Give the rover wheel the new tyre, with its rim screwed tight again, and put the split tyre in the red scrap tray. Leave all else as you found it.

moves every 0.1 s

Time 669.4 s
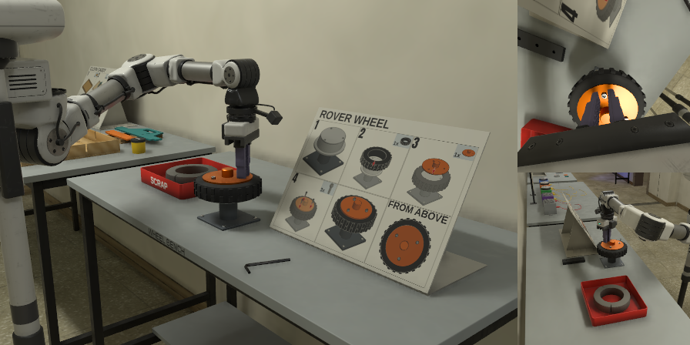C514 R493582553500600500481500402015e426526613

R500500500500438499500e500499500
R500500500499438499500e499501501
R500500500499438500500e500500500
R500500500499438500500e500498499
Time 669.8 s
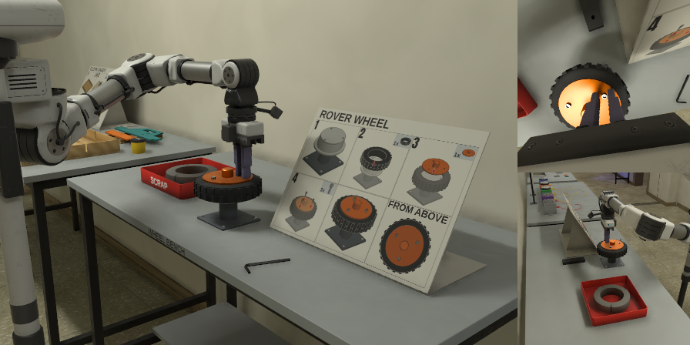C514 R493582553500600500556500417015e426526613

R500500500500438500500e501501500
R500500500500438500500
R500500500499438500500e498489496
R500500500500451500500e499494498
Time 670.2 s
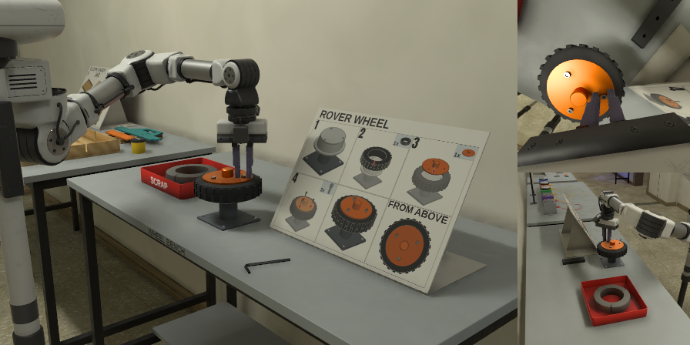C514 R493582553500600500600500504015e426523612

R500500500500475500500
hold
hold
hold
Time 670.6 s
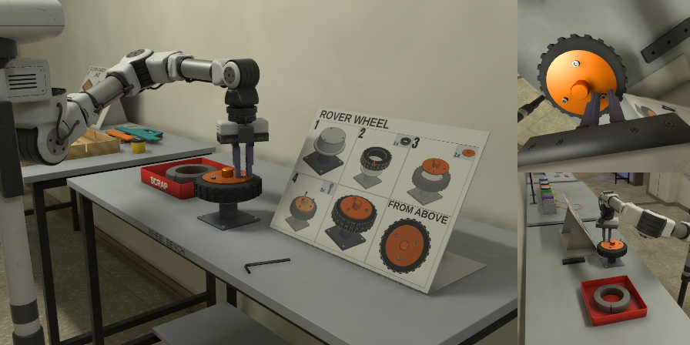C514 R493582553500600501597500526015e426523612

R500500500500500500484
hold
hold
hold
hold
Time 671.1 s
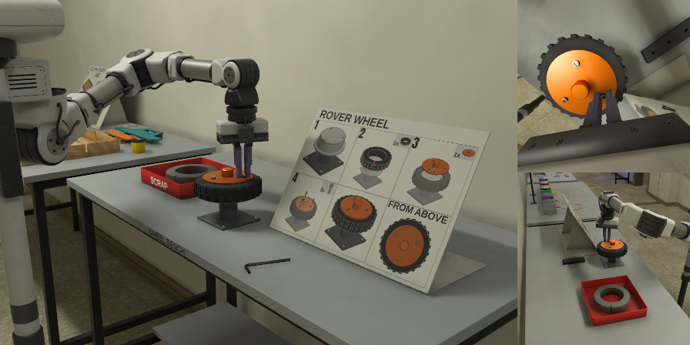C514 R493582553500600501597500526009e426523612

hold
R500500500500513500500
R500500500500535500500
R500500500500551500500
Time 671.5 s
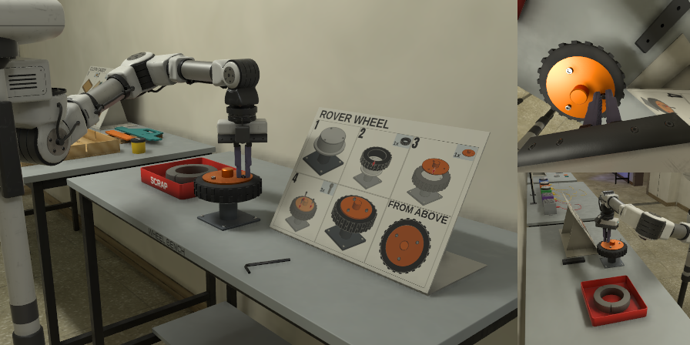C514 R493582553500600500600500494009e426525613

R500500500500556500500
R500500500501557500500e506521504
R500500500501557500500
R499500500501557500500
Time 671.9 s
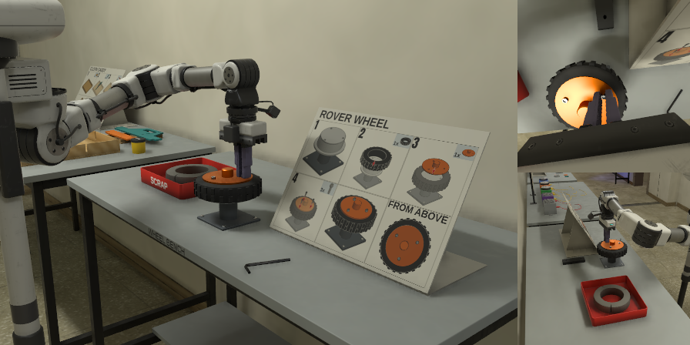C514 R493582553500600501563500422009e428533614

R499500500500557501500
R499500500500558501500
R499500501501558501500e501503500
R499500501501557500500e499498500
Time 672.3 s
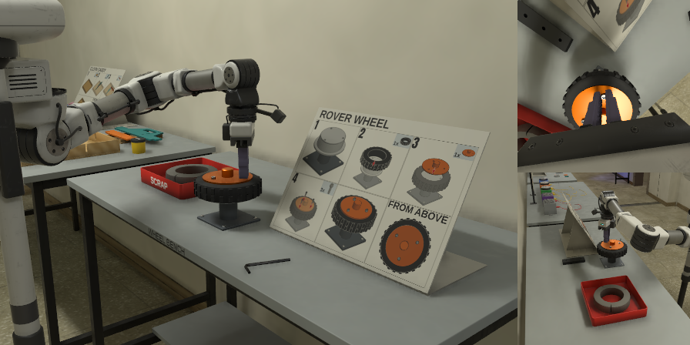C514 R493582553500600500495500400009e430537615

R499500501501557500500
R499500501501557501500e501502500
R499500501501557501500e499496500
R499500502501557500500
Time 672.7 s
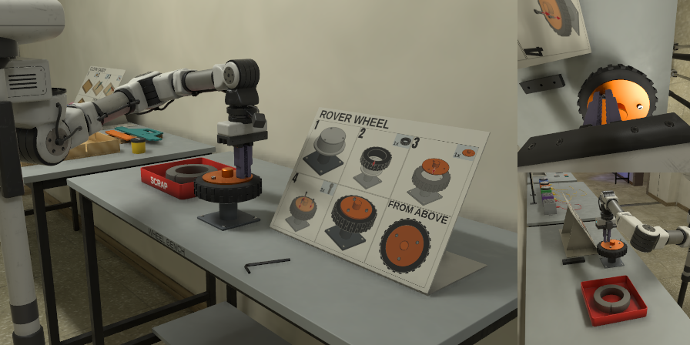C514 R493582552500600500417500445008e430537615

R499500502501558500500e500501500
R499500502501558500500e499496499
R500500502501557500500
R500500502501557500500e501503500
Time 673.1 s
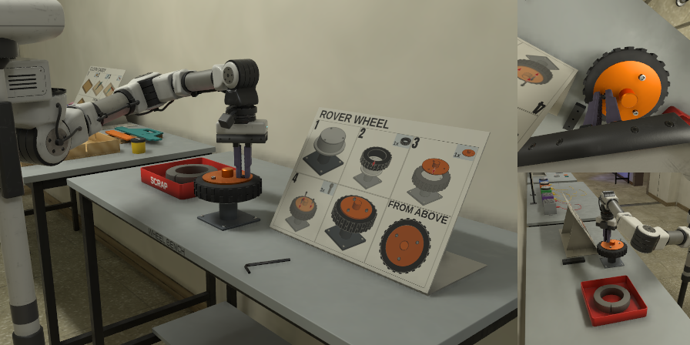C514 R493582552500600499403500525008e430538615

R500500502502557500500e499494499
R500500502502557500500
R500500502501557500500e501502500
R500500501501558500500e499494499
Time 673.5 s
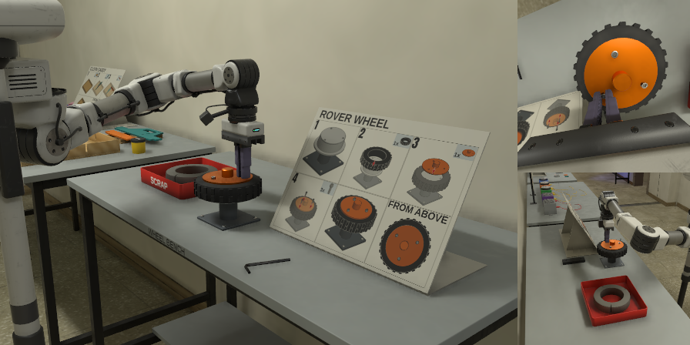C514 R493582553500600500452500588008e430539615

R500500501501558500500
R499500501501558500500
R500500501501558500500
R500500501501545500500
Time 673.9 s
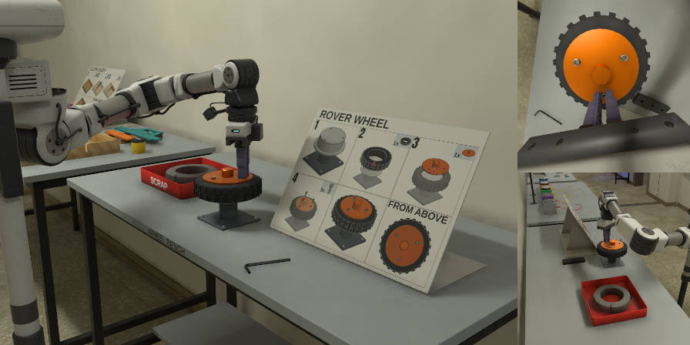C514 R493582552500600500532500595009e430540615

R500500501501523500500
hold
hold
R500500501501499500540
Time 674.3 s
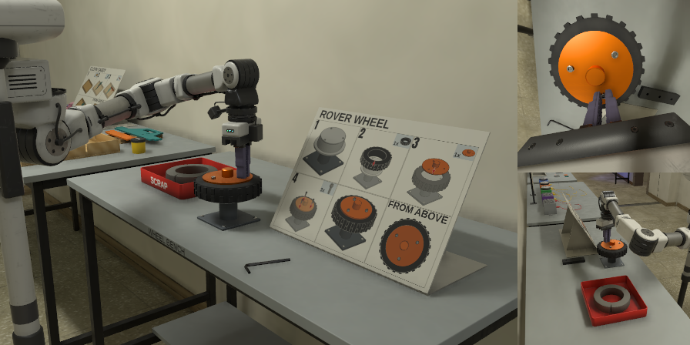C514 R493582553500600500543500590008e431542615

R500500501501499500540
R500500501500500500540
R500500501500500500540
R500500500500499500529
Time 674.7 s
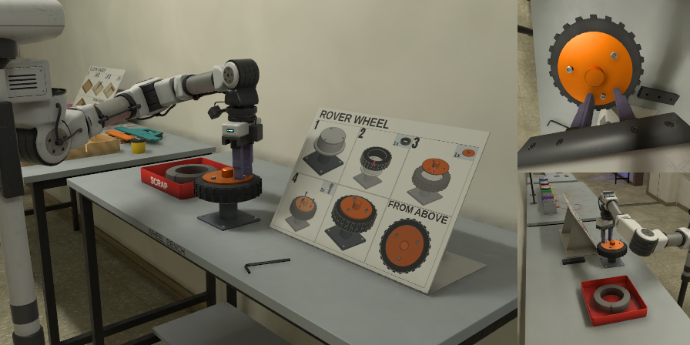C514 R493582553500600500543500590042e431542615

hold
R500500500
hold
R500498500
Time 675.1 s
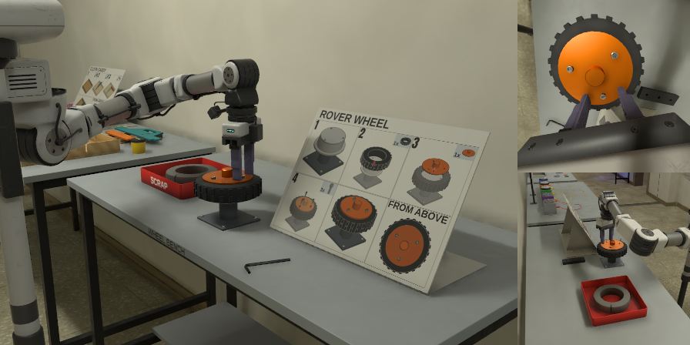C514 R493582553500600500542500591050e431541615

R500491500
R499481500e498485498
R495469501e492469497
R490461504e486465498
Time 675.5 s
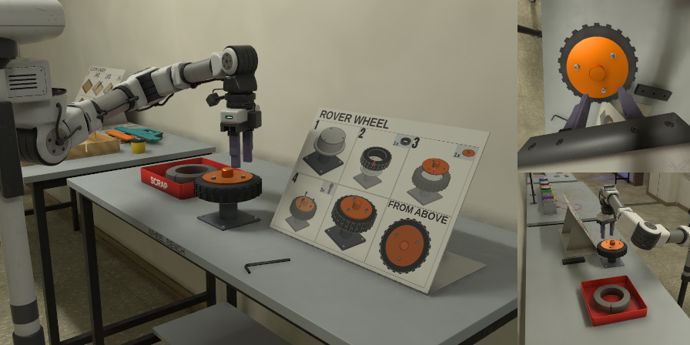C514 R492572553500600500542500591050e429535614

R480458508e480472502
R474462511
R481476508
hold
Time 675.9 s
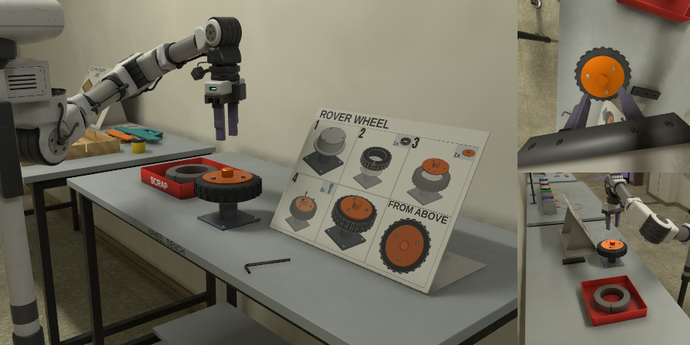C514 R484559557501600500542500591050e421526616

R499500500
hold
hold
hold
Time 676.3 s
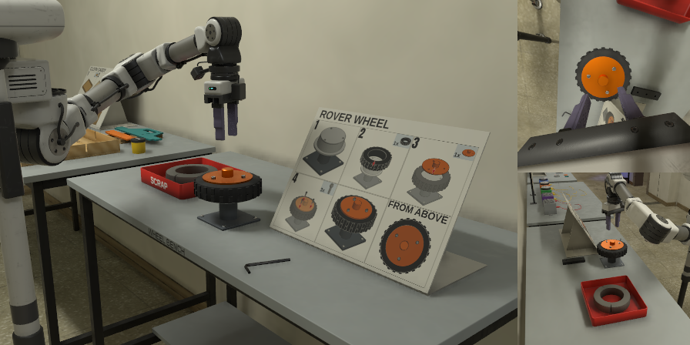C514 R484559557500600500542500591050e421526616

hold
hold
hold
hold
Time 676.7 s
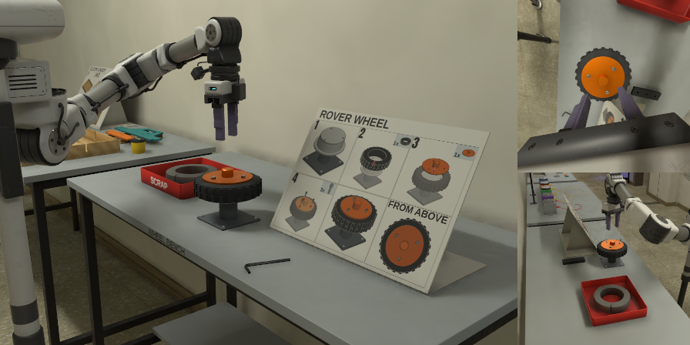C514 R484559557500600500542500591050e421526616

done
